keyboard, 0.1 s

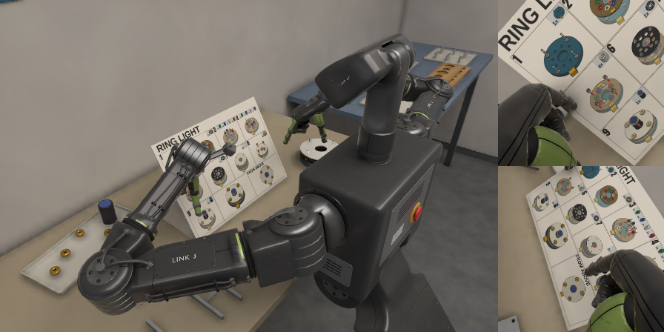R 156 574 1001, -1 100 -1, -100 -1 -5, 72, tips 15 -12 123, 15 105 124, 7 44 75, -10 40 67, -21 39 59. L -174 622 782, 0 100 1, 54 1 -84, 72, tips 15 13 123, 15 -105 124, 6 -43 75, -10 -40 66, -21 -39 60. Base. Camera 1614, -1 55 83, 100 2 0

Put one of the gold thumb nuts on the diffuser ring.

B 0 2 0.1
